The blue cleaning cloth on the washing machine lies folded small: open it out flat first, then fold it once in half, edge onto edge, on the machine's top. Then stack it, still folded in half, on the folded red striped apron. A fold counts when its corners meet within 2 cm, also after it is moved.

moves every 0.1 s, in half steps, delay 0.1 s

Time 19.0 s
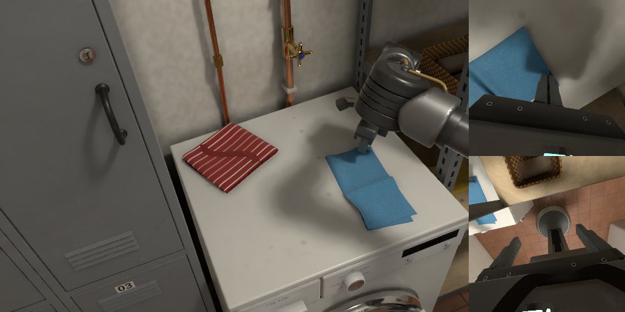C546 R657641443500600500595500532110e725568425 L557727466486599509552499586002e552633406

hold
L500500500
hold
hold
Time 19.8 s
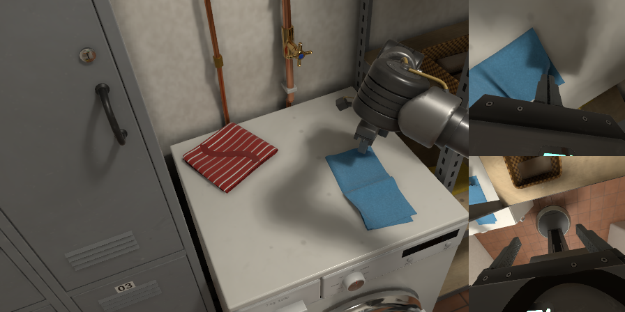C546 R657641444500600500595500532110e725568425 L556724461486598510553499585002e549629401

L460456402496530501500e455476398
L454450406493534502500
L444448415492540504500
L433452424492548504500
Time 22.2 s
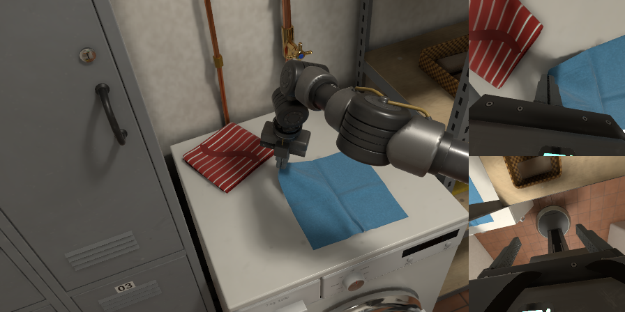C546 R658641443500600500595500532110e725568425 L502721451486598511593517467002e541638391

L497530497
L501510498501504503500
hold
hold
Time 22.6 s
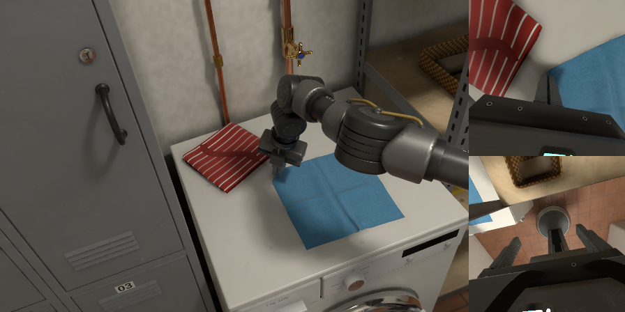C546 R657641443500600500595500532110e725568425 L500728452484598513590520461002e540644391

hold
L501500498500500500510
hold
hold
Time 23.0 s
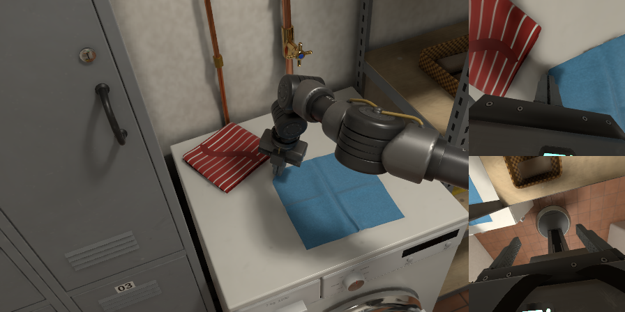C546 R657641443500600500595500532110e725568425 L500728452484598513589520460002e540643391

hold
L502500501500500500506
hold
hold
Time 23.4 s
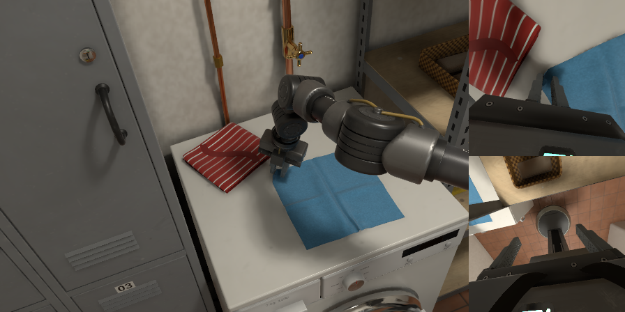C546 R657641443500600500595500532110e725568425 L500728452484598513589520460018e540643391

L497500501
L490502505
L477502511
L467502516
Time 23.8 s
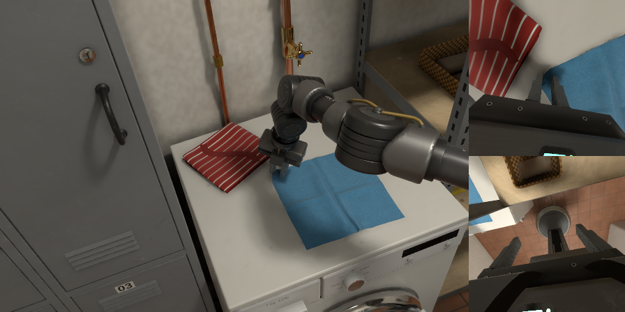C546 R657641443500600500595500532110e725568425 L499728452484598513589520460018e540644392

L464502519
L471490517e534526554
L484462509
L508442507503490499500
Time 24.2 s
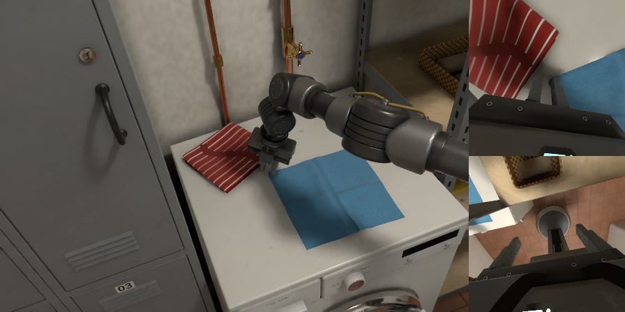C546 R657641443500600500595500532110e725568425 L493728456484598513589520460018e546648402

L541440510503470497500
L574456517506450494505
L599474525509434492500e484468467
L612486530511424491500e492470480
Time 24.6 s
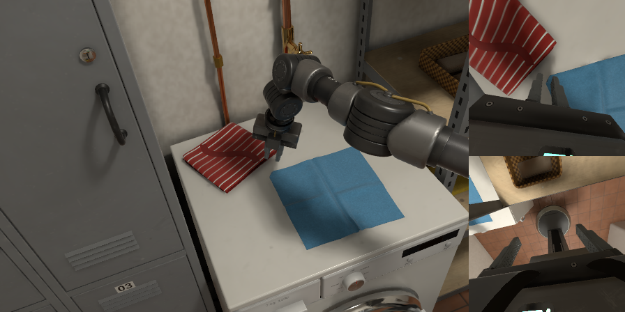C546 R657641443500600500595500532110e725568425 L499718458484598512596519478018e545642400

L617494529510420489500e505470498
L619496528510418489506e514472513
L621496529510416489500e521474524
L619496530510418489500e528472531
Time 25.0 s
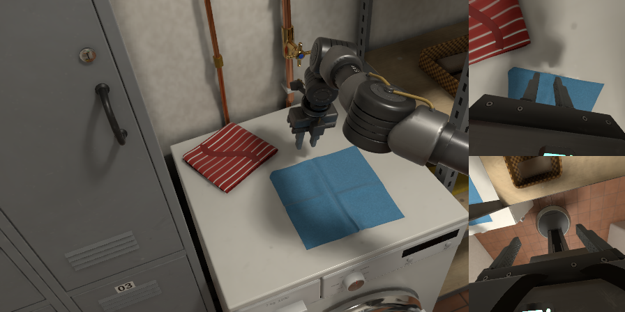C546 R657641443500600500595500532110e725568425 L522716464483598511594512531029e545636398

L617496529510420489500e532476536
L607496526510426491505e533478534
L587498519509438492500e528486531
L559498514506458494500e520490522
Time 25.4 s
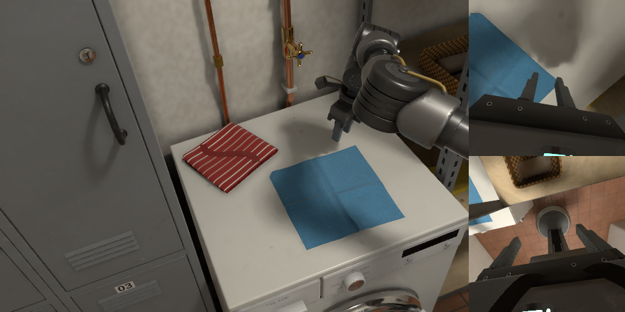C546 R657641443500600500595500532110e725568425 L545715469484598509565503576034e551631405

L530498506504478495500e509494510
hold
hold
hold
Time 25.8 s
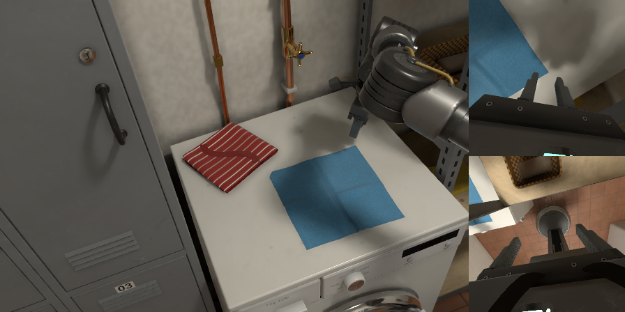C546 R657641443500600500595500532110e725568425 L553715471485598510549499587034e554629407

L495526502497500501500
L492550506495500502500
L492560506
L494552504497500501500
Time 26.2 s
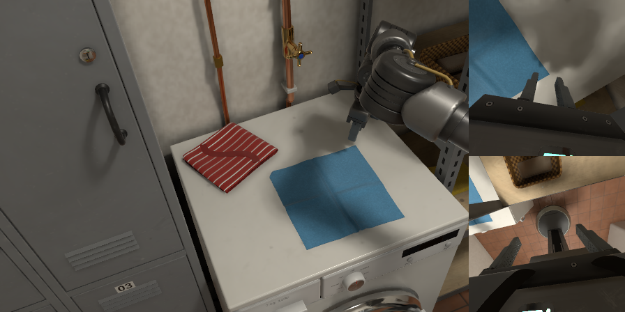C546 R658641443500600500595500532110e725568425 L552719471485598508549501587034e555632409

L497542501
L498534499
L499522497
L498508495500500500491
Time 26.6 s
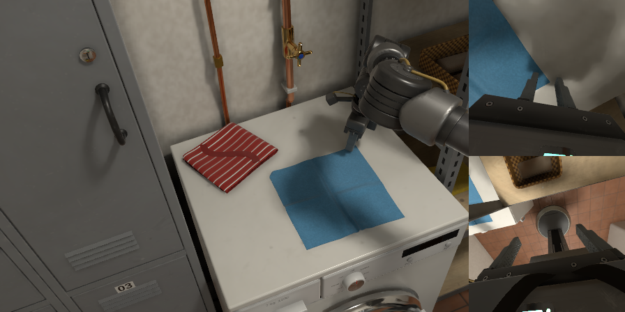C546 R657641443500600500595500532110e725568425 L551729472484599507549502587034e555638412

L496502492
L495500490500500500483
L495500490
L494502492500500500491
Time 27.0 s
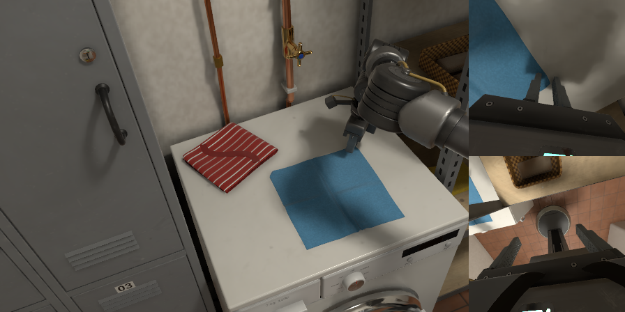C546 R657641443500600500595500532110e725568425 L551730471484599507549502587017e554639410

L494500492
L496502492500500500495
hold
hold
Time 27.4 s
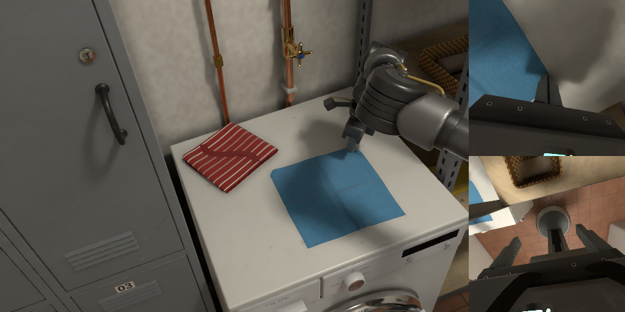C546 R657641443500600500595500532110e725568425 L550730469484598507549502587001e553638409

hold
L499500497
L498492495
L498482495
L498474495
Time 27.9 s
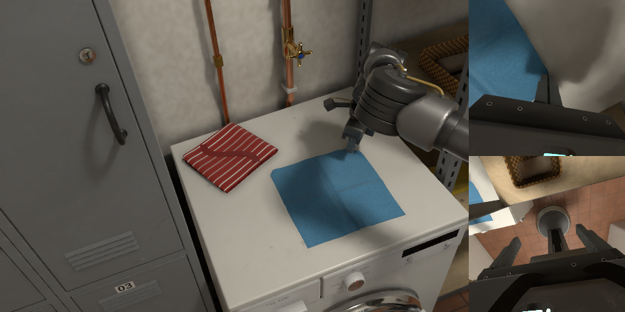C546 R657641443500600500595500532110e725568425 L550729469484598507549502587001e552638408

L498474495
L499484496
hold
hold
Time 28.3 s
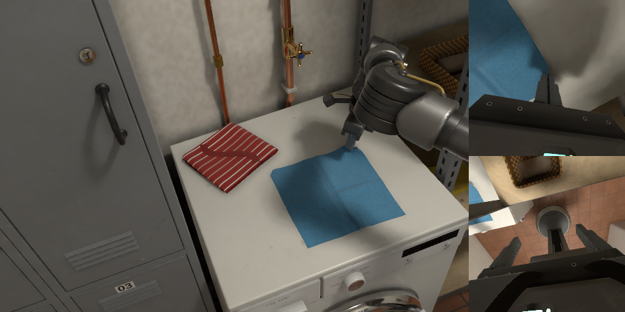C546 R657641443500600500595500532110e725568425 L549725468484599507549502587001e552636407

hold
L496488475500508500500
L490474450497516501500
L478460423497530501500e458466424
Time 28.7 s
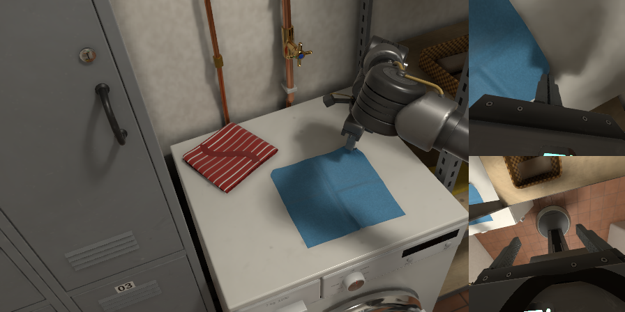C546 R657641444500600500595500532110e725568425 L548724465484598507551502586001e551635405

L466456408496540501500e454464406
L452458405494548500500
L437464411492552499500
L420470424491556501500
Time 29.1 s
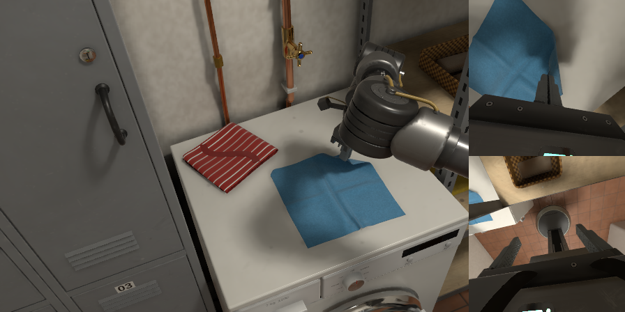C546 R657641443500600500595500532110e725568425 L542716450485599509570504571001e541629388

L408476437493558502500
L397482448493562502500
L395490460491562501500e493494466
L396500483490564503500e503492503
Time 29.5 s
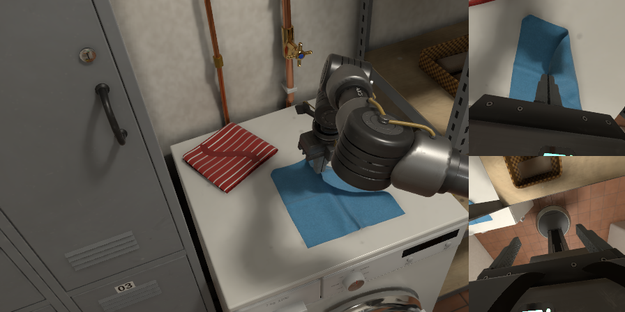C546 R657641443500600500595500532110e725568425 L522711435489599509594508533001e536629371

L402508513492566504500e509506541
L422522549492568504500e518526582
L440534577492568504500e532542617
L462536580492560504500e541546620
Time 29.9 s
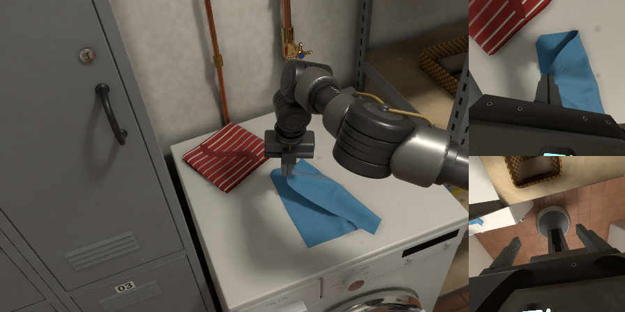C546 R657641443500600500595500532110e725568425 L505712437491599508599509494001e537630378

L479532567495546502500e541550603
L493518540497528503500
L499508515
hold
